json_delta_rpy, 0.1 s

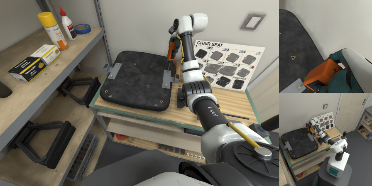R 625 -455 274, 3 -1 -100, 99 -11 3, 36, tips 19 19 124, 23 71 126, 6 70 125, -10 43 55, -22 42 51. Base. Head -20 50. Camera 74 -31 677, 59 -22 -78, -34 -94 0

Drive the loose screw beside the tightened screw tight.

{"arm": {"grip": 0.22}}
